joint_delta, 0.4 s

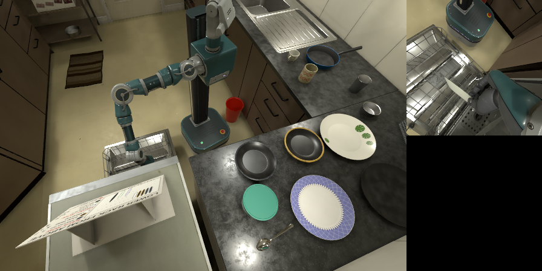R joints 46 96 -96 83 115 -45 -114, 224 -601 578, -5 -48 -88, 4 88 -48, 0, tips 15 36 123, 21 48 125, 5 47 122, -13 47 121, -27 49 109. Torso joints 529. Base. Camera 763 -491 1729, -41 25 -88, 51 86 1

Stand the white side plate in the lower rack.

R483463479447516548481500t500532485i497474484m500491493r501498499l500501500 B500500500
